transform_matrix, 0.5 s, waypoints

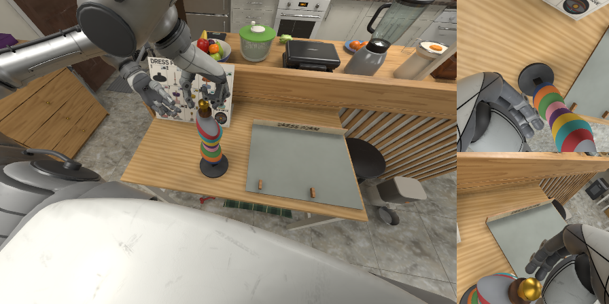R 406 188 376, -11 17 -98, 57 -80 -20, 45, tips 14 20 134, 25 81 136, 6 81 135, -11 44 71. L 431 314 300, -35 -93 -10, -7 -8 99, 27, tips 14 -24 135, 25 -68 137, 7 -66 137, -11 -43 72. Base. Camera 119 25 656, 49 16 -86, 31 -95 0
right matrix: 0.817 0.566 -0.114 0.406 0.577 -0.800 0.166 0.188 0.002 -0.201 -0.980 0.376; gripper: 0.045; thumb: 0.014 0.020 0.134; index: 0.025 0.081 0.136; middle: 0.006 0.081 0.135; ring: -0.011 0.044 0.071
left matrix: 0.936 -0.072 -0.346 0.431 -0.351 -0.081 -0.933 0.314 0.039 0.994 -0.101 0.300; gripper: 0.027; thumb: 0.014 -0.024 0.135; index: 0.025 -0.068 0.137; middle: 0.007 -0.066 0.137; ring: -0.011 -0.043 0.072
base: 0.000 0.000 0.000

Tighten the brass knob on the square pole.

right matrix: 0.333 0.923 -0.194 0.407 0.943 -0.325 0.072 0.187 0.003 -0.207 -0.978 0.377; thumb: 0.013 0.019 0.134; index: 0.024 0.082 0.136; middle: 0.007 0.081 0.136; ring: -0.011 0.044 0.072
left matrix: 0.935 -0.071 -0.348 0.432 -0.353 -0.080 -0.932 0.314 0.038 0.994 -0.100 0.300; index: 0.025 -0.067 0.137; middle: 0.006 -0.066 0.137; ring: -0.011 -0.044 0.072
